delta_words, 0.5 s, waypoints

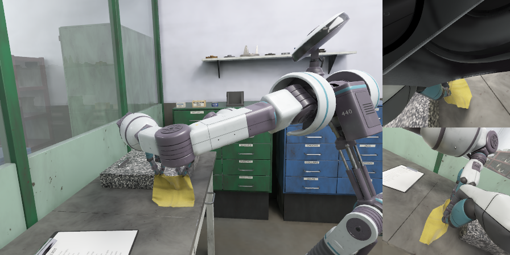R -53 419 1141, -12 98 -16, -98 -9 16, 0, tips 22 53 152, 24 72 155, 9 56 79. L -164 417 1165, 6 99 -8, -100 7 5, 0, tips 22 -51 154, 24 -70 155, 9 -56 79. Camera 1401, -1 19 98, 100 4 0

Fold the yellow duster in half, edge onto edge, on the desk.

R right 5 up 80 away 50 tipnear 1 ccw 5 tipright 1 open 1t501510496i502488496m500500500 L left 4 up 80 away 36 ccw 9 tipleft 3t501487496i502513495m500500500
